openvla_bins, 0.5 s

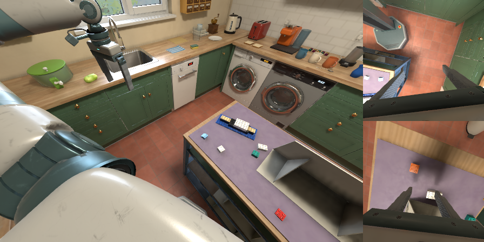R 825 444 395, -5 59 80, -66 58 -47, 76. L -289 -180 568, 0 63 77, -86 -39 32, 128. Base. Camera 1531, 0 -63 -77

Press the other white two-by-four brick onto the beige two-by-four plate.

97 138 130 129 131 131 152 128 128 128 128 128 128 255 128 128 128
